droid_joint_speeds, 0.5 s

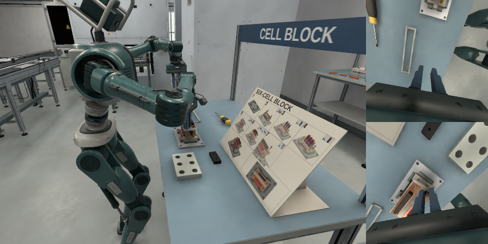R joints 75 47 -81 122 -100 93 -67, 373 -159 97, 0 0 -100, -63 -78 0, 12. L joints 106 47 -96 120 -77 90 -17, 375 160 201, 0 0 -100, -100 0 0, 20. Torso joints 430. Base. Camera 208 -950 484, 16 89 -42, 98 -18 -1

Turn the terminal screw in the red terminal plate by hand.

[-0.05, 0.00, 0.06, 0.01, -0.02, 0.03, 0.74, 1.00, 0.00, 0.00, 0.00, 0.00, 0.00, 0.00, 0.00, 0.82, 0.000, 0.000, 0.000, 0.000]
